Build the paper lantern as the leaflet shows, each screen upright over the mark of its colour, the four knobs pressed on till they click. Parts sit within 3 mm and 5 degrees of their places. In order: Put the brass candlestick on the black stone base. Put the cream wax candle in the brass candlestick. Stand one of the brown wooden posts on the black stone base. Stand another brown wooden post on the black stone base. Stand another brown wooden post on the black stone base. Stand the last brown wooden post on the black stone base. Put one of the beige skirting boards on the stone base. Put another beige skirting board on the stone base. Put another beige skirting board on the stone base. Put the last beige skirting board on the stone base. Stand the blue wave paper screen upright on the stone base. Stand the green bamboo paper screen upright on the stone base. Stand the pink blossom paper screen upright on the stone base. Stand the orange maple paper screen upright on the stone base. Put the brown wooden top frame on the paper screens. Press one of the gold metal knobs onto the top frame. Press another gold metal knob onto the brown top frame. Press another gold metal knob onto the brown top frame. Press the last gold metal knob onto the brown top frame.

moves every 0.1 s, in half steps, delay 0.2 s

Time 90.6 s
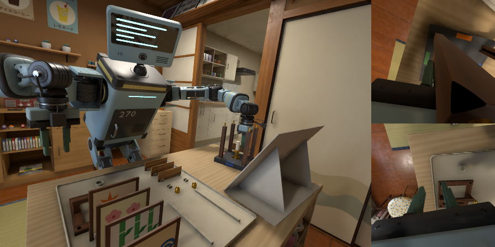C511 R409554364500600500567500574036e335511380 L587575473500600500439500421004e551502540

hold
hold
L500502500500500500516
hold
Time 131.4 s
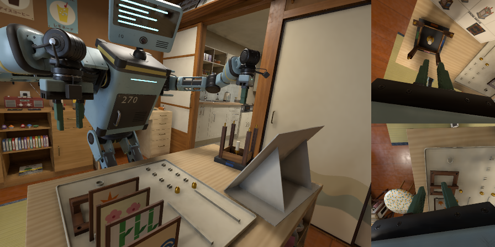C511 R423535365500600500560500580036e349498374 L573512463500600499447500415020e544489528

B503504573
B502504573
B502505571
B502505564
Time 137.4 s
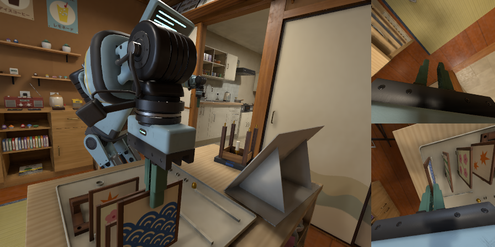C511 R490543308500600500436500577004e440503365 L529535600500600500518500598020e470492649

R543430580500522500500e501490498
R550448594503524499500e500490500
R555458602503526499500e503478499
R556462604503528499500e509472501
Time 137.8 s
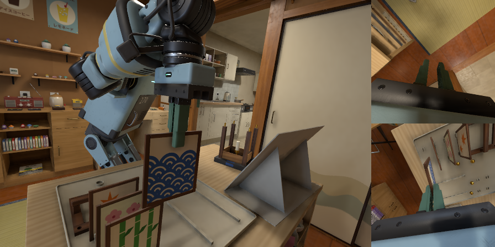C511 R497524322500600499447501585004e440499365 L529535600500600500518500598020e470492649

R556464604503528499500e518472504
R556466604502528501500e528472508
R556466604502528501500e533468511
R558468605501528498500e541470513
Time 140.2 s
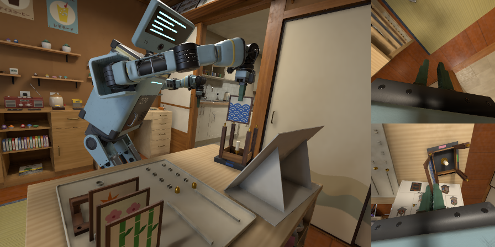C511 R567508449500600500561500579004e498472421 L529535600500600500518500598020e470493649

hold
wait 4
R500502500
R502508501
R502512501500502500500
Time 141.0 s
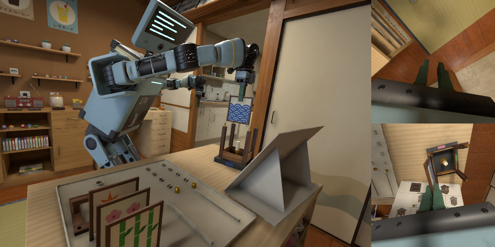C511 R567508449500600500561500579004e498472421 L529535600500600500518500598020e470493649

R502512501
R500512500e499496497
R500512500e496496495
R500510500e499506495
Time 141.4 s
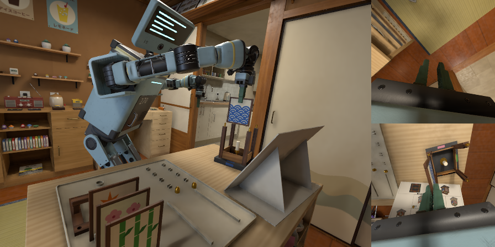C511 R567510449500600500562500579004e498473421 L529535600500600500518500598020e470493649

R500514500e502512497
R500510500e501502498
R500510500e499502497
R498510499
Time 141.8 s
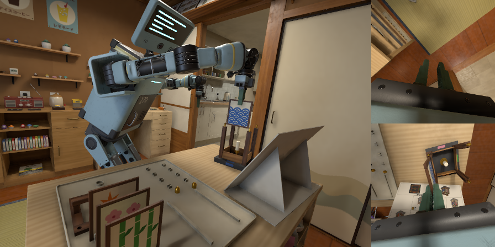C511 R567513449500600500562500579004e498474420 L529535600500600500518500598020e470492649

R500510500
R500510500
R500512500
R500512500
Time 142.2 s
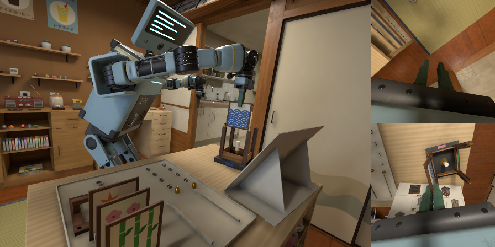C511 R567515449500600500562500579004e498475419 L529535600500600500518500598020e470492649

R500512500
R500510500
hold
hold
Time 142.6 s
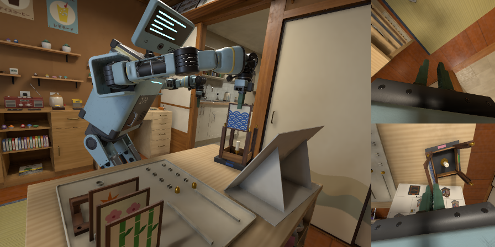C511 R567518449500600500562500579004e498476419 L529535600500600500518500598020e470492649

hold
R500522500
R499546502
R500566500
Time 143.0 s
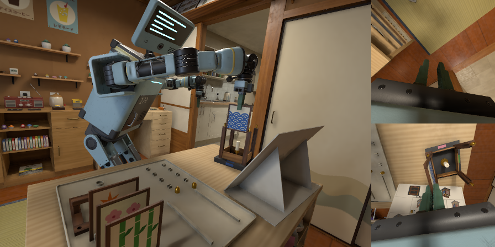C511 R567519449500600500562500579004e498477418 L529535600500600500518500598020e470492649

R500574500
R498578499
R497576501501500498500e498534487
R499566502e500526493
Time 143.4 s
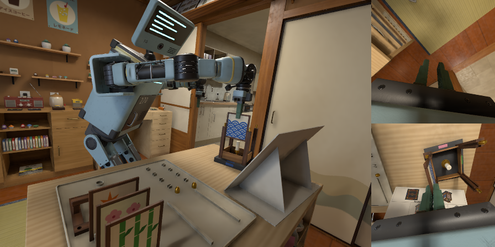C511 R567531449500600500562500579004e498483416 L529535600500600500518500598020e470492649

R500552500
R500538500
R500524500
hold
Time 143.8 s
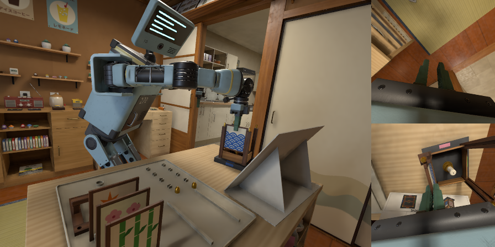C511 R567546449501600500562500579004e498490415 L529535600500600500518500598020e470492649

R500504500
hold
hold
R500500500
hold
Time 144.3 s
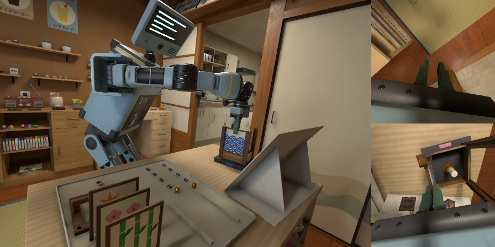C511 R567549449501600500562499579004e498492415 L529535600500600500518500598020e470492649

hold
hold
R500500500500500500516
hold
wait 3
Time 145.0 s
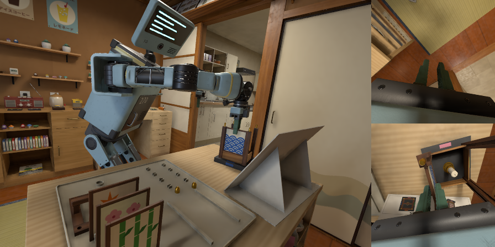C511 R567549449501600500562499579019e498492415 L529535600500600500518500598020e470492649

hold
R500484500
R498466499
R498444499
R500434500
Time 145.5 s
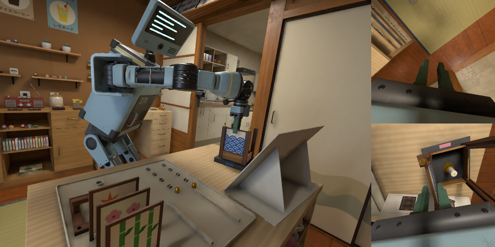C511 R567546449501600500562499579020e498491415 L529535600500600500518500598020e470492649

R502440501
R501458498
R501480498
R500494500
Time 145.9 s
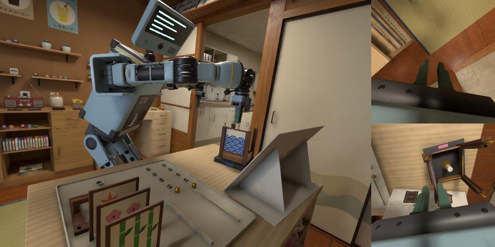C511 R567534449501600500562499579020e498485415 L529535600500600500518500598020e470492649

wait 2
B500500501
B504504511
B510511528
B515517545
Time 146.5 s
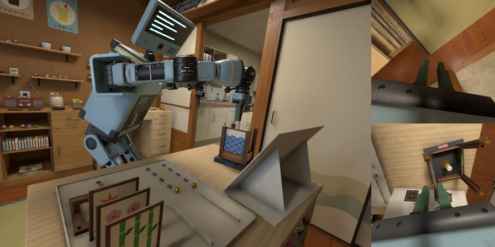C511 R567532450501600500562499579020e498484415 L529535600500600500518500598020e470492649

B518520553
L501502503 B518520552
B514516541
B508509524
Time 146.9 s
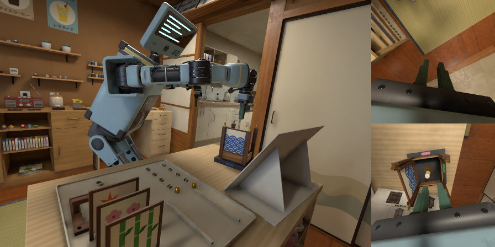C511 R580532473501600500552499586020e516484431 L525535618500600500506500600020e460492660

hold
hold
hold
hold
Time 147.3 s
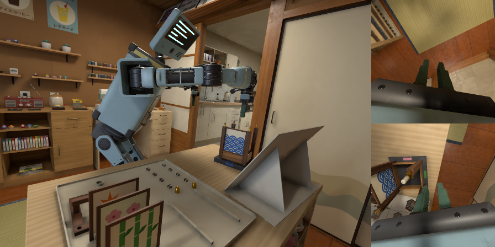C511 R587532491500600500545500590020e527484443 L520535631500600500498500600020e453492667

hold
hold
hold
R486502477500496500510
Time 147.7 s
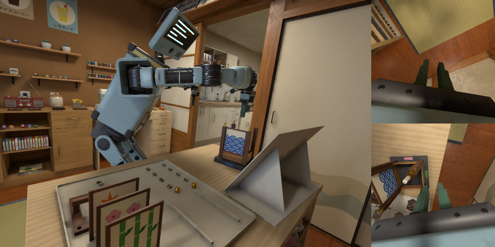C511 R587532490501600500545499589020e526484443 L520535630500600500498500600020e453492666

R472504455500490500500
R456506426500486500500
R446508408500482500500
R439510397500482500500e449504387
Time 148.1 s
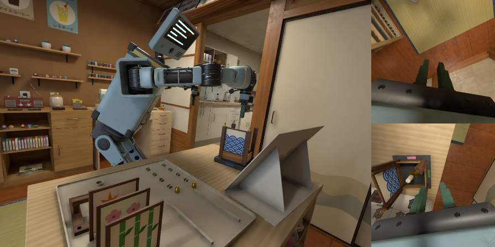C511 R584533485501600500542499591030e525485436 L520535630500600500498500600020e453492666

R438510399501480503500e441506394
R438510399501480503500e436504402
R436512398499480502500
R436508398499480502500
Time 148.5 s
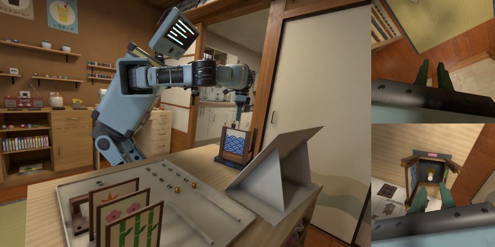C511 R571534464501600501529499596030e514486412 L520534630500600500498500600020e453492666

R438510399499480502500
R439510397499480502500
R439510397499480502500
R439510400500482500500
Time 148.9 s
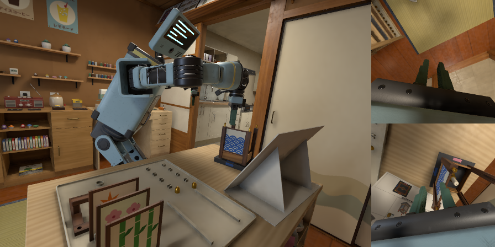C511 R558537443501600500514500599030e498488394 L520535630500600500498500600020e453492666

R438510399500480500500
R439508400499480502500
R439510400499480502500
R439510400499480502500
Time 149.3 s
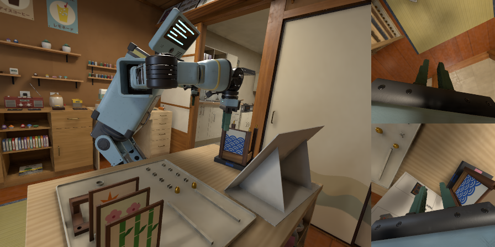C511 R544539420501600500499500600030e478491381 L520535630500600500498500600020e453492666

R438510399500480500500
R438510399500482500500
R438510399499482502500
R439508400499480502500e425506496
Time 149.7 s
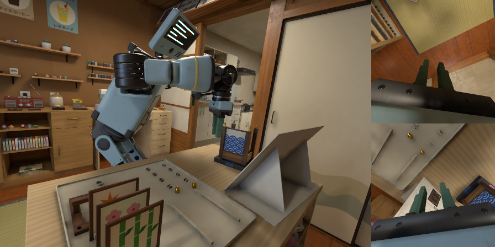C511 R530541398501600500484500599030e457493375 L520535630500600500498500600020e453492666

R442508399500480500500e430510499
R440510398500480500500e438508502
R440510398500480500500e443506505
R439510400499480502500e452506506
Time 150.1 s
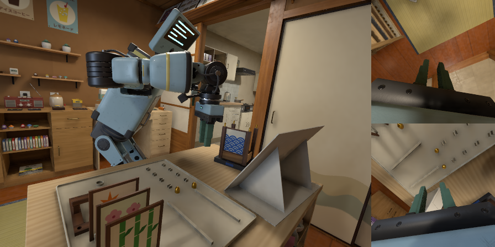C511 R517543376500600501470500595030e440494374 L520535630500600500498500600020e453493666

R439510400497480501500
R440510398498480499500
R439510397500480500500
R438510399499480502500
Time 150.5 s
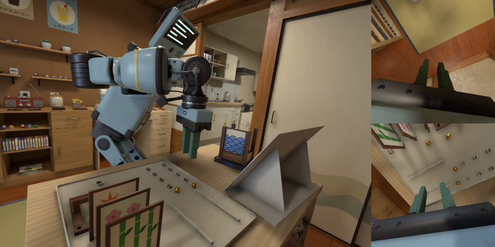C511 R503546354500600501456500590030e430495375 L520534630500600500498500600020e453492666

R440508398497480501500e497504501
R441508401497480501500
R444510407498482499500
R462518432498486499500
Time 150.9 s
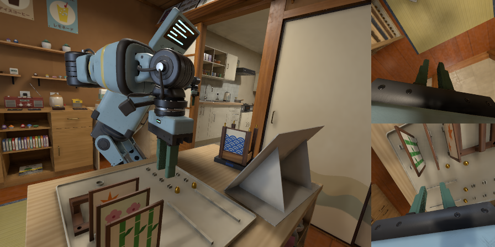C511 R489548332500600501443500582030e427495376 L520535630500600500498500600020e453492666

R479524461499492502500
R493516484
hold
hold
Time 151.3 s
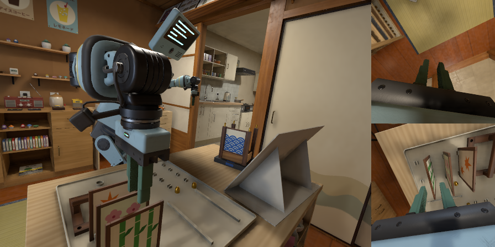C511 R480552317500600501435500576030e430495375 L520534630500600500498500600020e453492666

R503524502
R503548502498502499500
R503554502
R502546501
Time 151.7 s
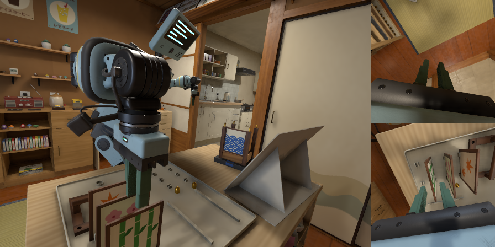C511 R480554317500600500435500576030e430495375 L520535630500600500498500600020e453492666

R500528500
hold
hold
R500500500500500500470
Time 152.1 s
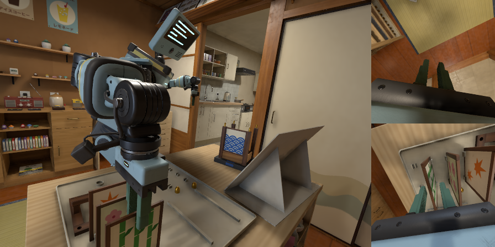C511 R480564317500600499435500576030e431496375 L520535630500600500498500600020e453492666

R500500500
hold
hold
hold
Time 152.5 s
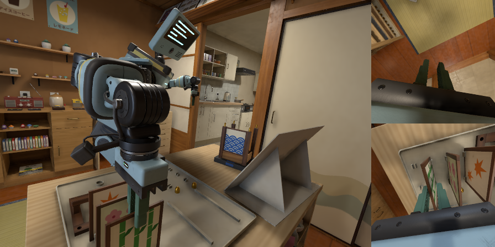C511 R480564317500600499435501576010e431496375 L520535630500600500498500600020e453492666

hold
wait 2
R500474500
R502446501e490502501
R513420513500504500500
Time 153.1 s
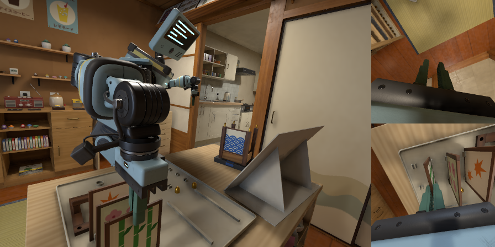C511 R480563317500600499435500576004e431496375 L520535630500600500498500600020e453492666

R529408529500508500500
R546420551500514500500
R563438569502520501500
R573450580502522501500
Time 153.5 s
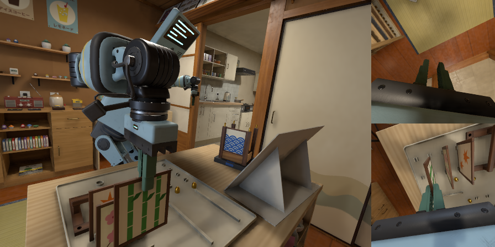C511 R484546322501600499439501579004e429495375 L520535630500600500498500600020e453492666

R576456584502522501500
R576458584500522500500
R577458582501522498500
R577456582501522498500
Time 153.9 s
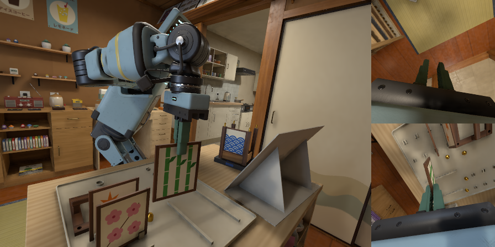C511 R500535338500600499453500588004e433493375 L520535630500600500498500600020e453492666

R574456583502522501500
R572458581502522501500
R574458583500522500500
R574460583500522500500
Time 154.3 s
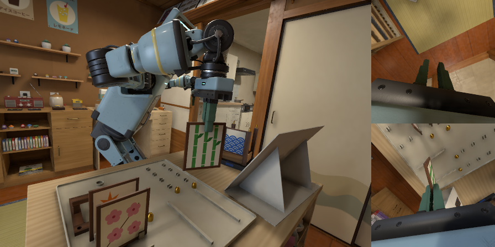C511 R517525356500600500468500595004e444492374 L520535630500600500498500600020e453492666

R573462584500524500500
R569464587501524498500e576484514
R567466590501524498500e573478519 Le498496499
R568468593500524500500e579480525
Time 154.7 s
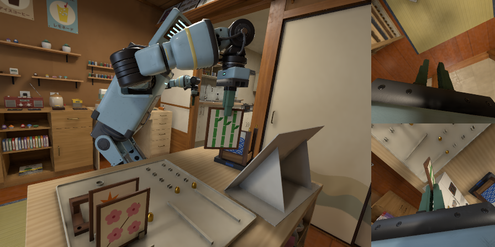C511 R533517374500600500485500599004e460490375 L520535630500600500498500600020e453492666

R564474595500524500500e579484527
R562476599500524500500e575480534 Le500502500
R559478599501524498500
R557482603501524498500e568472542 Le500502500
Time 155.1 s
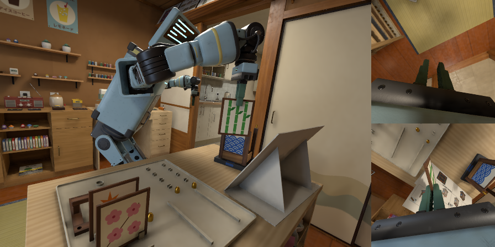C511 R547510395500600500503500600004e476486381 L520535630500600500498500600020e453492666

R554484603500522500500e567462548
R551486604500524500500e562460552
R552488607501524498500e562470556
R549490607501524498500e565478563
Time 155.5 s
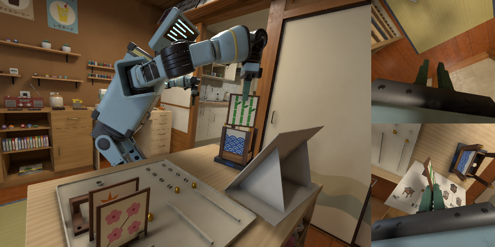C511 R559506417500600500520500598004e492480390 L520534630500600500498500600020e453492666

R549490607500524500500e558466570
R549494607500524500500e554462577
R548490606501524498500
R549486607501524498500
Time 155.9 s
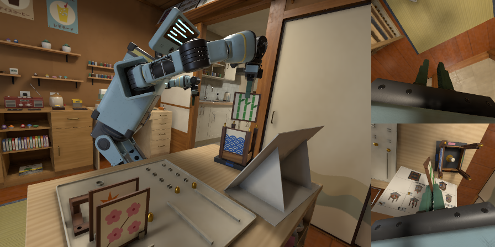C511 R571504440499600500538501592004e505473404 L520535630500600500498500600020e453492666

R550494606500522500500
R549502605500522500500
R543510594501520498500
R526526558501514498500
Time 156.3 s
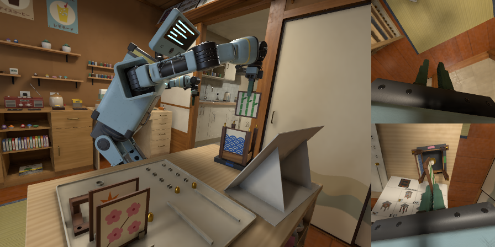C511 R581502464499600500554500584004e517469424 L520534630500600500498500600020e453493666

R510538522e507512511
R502528501
hold
R500502500
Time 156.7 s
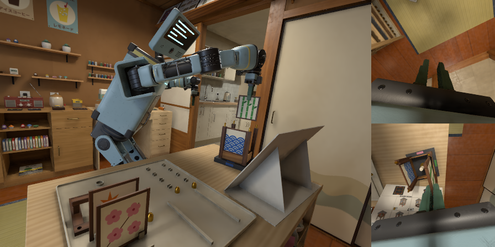C511 R586507475499600500561500579004e522470437 L520534630500600500498500600020e453493666

hold
hold
R499500497
hold
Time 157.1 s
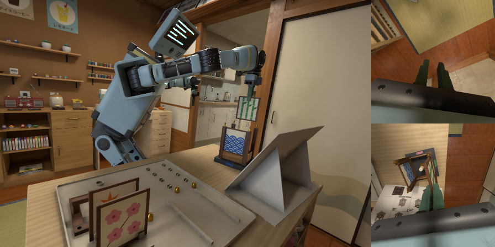C511 R586508475500600501561500579004e522471437 L520535630500600500498500600020e453492666

hold
hold
R500504500
R500510500
R498512499500502500500
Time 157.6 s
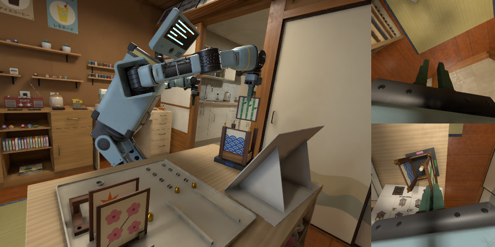C511 R586508474500600501561500579004e522471436 L520535630500600500498500600020e453492666

R498512499
R499512502
R499512502
R500510500
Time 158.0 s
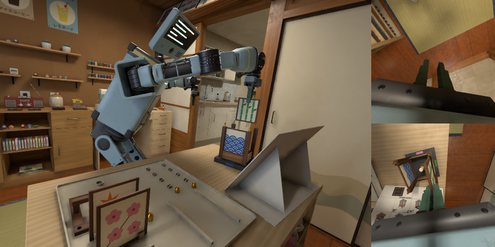C511 R586511474500600501562500579004e522472435 L520535630500600500498500600020e453492666

R500510500
R500512500
R500512500
R500512500
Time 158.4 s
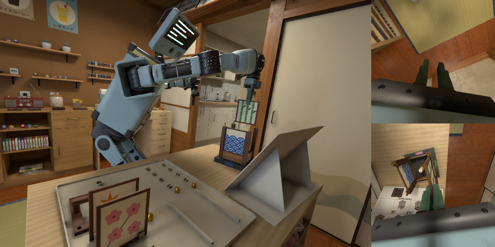C511 R586513474500600501561500579004e522473435 L520535630500600500498500600020e453492666

R500512500
R500512500
R500510500
R500510500
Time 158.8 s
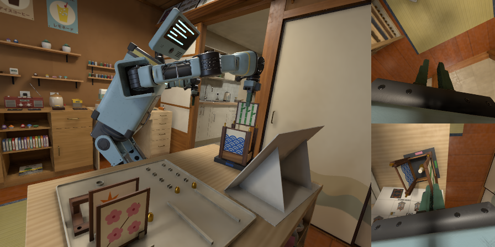C511 R586516474500600501562500579004e522475434 L520535630500600500498500600020e453492666

R500512500
hold
R500504500
hold
